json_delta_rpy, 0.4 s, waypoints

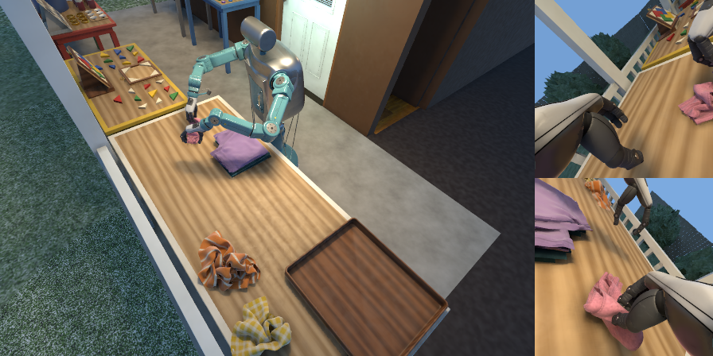R 584 30 875, -1 0 -100, 73 69 -1, 4, tips 15 36 125, 23 54 125, 4 55 126. L 654 269 932, 19 -8 -98, -90 39 -20, 54, tips 15 -12 125, 21 -81 125, 4 -81 125. Base. Camera 820 1421 1970, -31 -56 -77, -90 44 4

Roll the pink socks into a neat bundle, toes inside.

{"right": {"position": {"x": 4.7, "y": 9.5, "z": 8.6}, "rotation": {"roll": 0.0, "pitch": 0.0, "yaw": 1.5}, "grip": 0.00, "thumb": {"thumb_x": 2.5, "thumb_y": 25.7, "thumb_z": -10.5}, "index": {"index_x": -3.1, "index_y": -14.8, "index_z": -6.6}, "middle": {"middle_x": 0.6, "middle_y": -9.3, "middle_z": -4.3}}, "left": {"position": {"x": 0.0, "y": -0.1, "z": -0.2}, "thumb": {"thumb_x": 0.1, "thumb_y": -0.1, "thumb_z": 0.0}, "index": {"index_x": 0.0, "index_y": -0.1, "index_z": -0.2}, "middle": {"middle_x": -0.1, "middle_y": 0.3, "middle_z": -0.3}}}
